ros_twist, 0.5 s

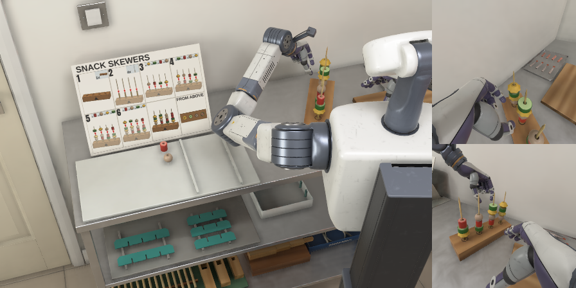R 536 -93 153, -3 48 -88, 94 32 14, 96, tips 15 -12 123, 21 106 124, 4 106 125, -13 107 122, -28 104 102. L 672 98 173, -9 -49 -86, -98 19 0, 24, tips 15 -19 124, 16 -74 125, 6 -43 74, -10 -40 66, -21 -39 59. Base. Camera -840 372 1261, 72 3 -69, 2 -100 -1

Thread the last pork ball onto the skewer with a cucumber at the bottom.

right_twist: {linear: {x: 0.000, y: 0.000, z: 0.000}, angular: {x: 0.00, y: 0.00, z: 0.00}}
right_gripper: {position: 0.096}
right_thumb: {thumb_x: 0.000, thumb_y: 0.000, thumb_z: 0.000}
right_index: {index_x: 0.000, index_y: 0.000, index_z: 0.000}
right_middle: {middle_x: 0.000, middle_y: 0.000, middle_z: 0.000}
right_ring: {ring_x: 0.000, ring_y: 0.000, ring_z: 0.000}
right_little: {little_x: 0.000, little_y: 0.000, little_z: 0.000}
left_twist: {linear: {x: -0.005, y: 0.035, z: 0.020}, angular: {x: 0.00, y: 0.00, z: 0.00}}
left_gripper: {position: 0.025}
left_thumb: {thumb_x: 0.000, thumb_y: 0.000, thumb_z: 0.000}
left_index: {index_x: 0.000, index_y: 0.000, index_z: 0.000}
left_middle: {middle_x: 0.000, middle_y: 0.000, middle_z: 0.000}
left_ring: {ring_x: 0.000, ring_y: 0.000, ring_z: 0.000}
left_little: {little_x: 0.000, little_y: 0.000, little_z: 0.000}
cmd_vel: {linear: {x: 0.000, y: 0.000}, angular: {z: 0.000}}
